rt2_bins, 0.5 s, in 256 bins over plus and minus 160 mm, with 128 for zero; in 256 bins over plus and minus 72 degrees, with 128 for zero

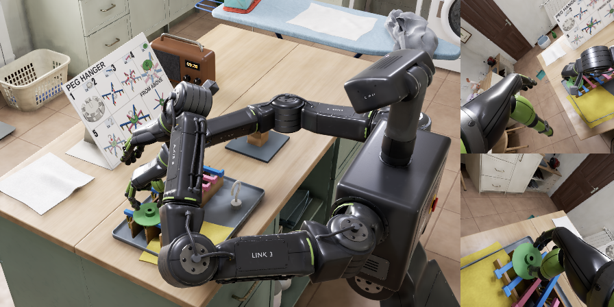R 604 120 112, 0 0 -100, 87 50 0, 42, tips 15 19 124, 23 75 126, 7 76 125, -10 40 66, -21 39 60. L 470 234 378, 0 0 -100, -100 0 0, 96, tips 15 12 123, 21 -106 124, 4 -106 125, -13 -107 122, -28 -104 102. Base. Camera -164 1040 1162, 39 -70 -60, -87 -49 0

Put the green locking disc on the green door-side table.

0 129 128 119 128 128 128 143 128 128 128 128 128 128 128 128 128 128 128 128 128 128 128 128 128 128 128 128 128 0 128 128 128 128 128 128 128 128 128 128 128 128 128 128 128 128 128 128
